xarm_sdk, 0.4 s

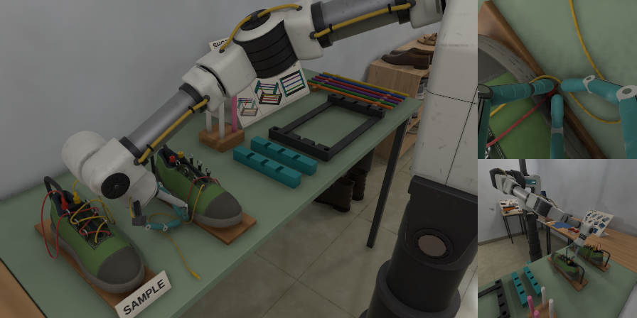R 504 34 823, -10 -57 -82, 92 26 -29, 11, tips 0 -12 199, 10 6 199, -10 6 199. Camera -10 487 1419, 51 -67 -54, -80 -61 1
arm.set_servo_cartesian([504.1, 33.9, 822.9, -160.7, 30.0, 115.4])
arm.set_gripper_position(54)
arm.move_thumb(0.0, -12.3, 199.4)
arm.move_index(10.4, 5.8, 199.4)
arm.move_middle(-10.2, 5.7, 199.4)

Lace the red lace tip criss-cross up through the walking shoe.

arm.set_servo_cartesian([502.8, 29.5, 822.4, -160.7, 30.1, 115.5])
arm.move_thumb(0.0, -12.0, 199.9)
arm.move_index(10.7, 5.9, 199.5)
arm.move_middle(-10.5, 5.9, 199.5)
